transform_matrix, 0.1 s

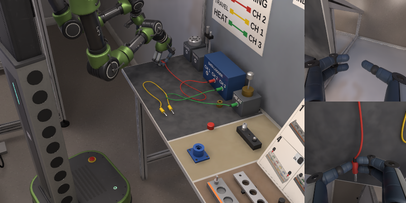R 530 -84 34, 0 0 -100, -100 -7 0, 8, tips 0 -14 129, 12 10 131, -12 12 131. L 581 143 72, 22 -29 -93, 18 95 -25, 26, tips 0 22 130, 12 -21 130, -12 -21 131. Base. Camera -423 -1338 989, 46 65 -60, 81 -59 -2
right matrix: 0.068 -0.998 0.000 0.530 -0.998 -0.068 0.003 -0.084 -0.003 0.000 -1.000 0.034; gripper: 0.008; thumb: 0.000 -0.014 0.129; index: 0.012 0.010 0.131; middle: -0.012 0.012 0.131
left matrix: -0.959 0.184 0.216 0.581 0.117 0.951 -0.287 0.143 -0.258 -0.250 -0.933 0.072; gripper: 0.026; thumb: 0.000 0.022 0.130; index: 0.012 -0.021 0.130; middle: -0.012 -0.021 0.131
base: 0.000 0.000 0.000

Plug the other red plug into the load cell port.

right matrix: -0.071 -0.997 -0.006 0.532 -0.997 0.071 0.022 -0.083 -0.022 0.007 -1.000 0.054; gripper: 0.000; thumb: 0.000 -0.008 0.126; index: 0.012 0.007 0.129; middle: -0.012 0.007 0.129
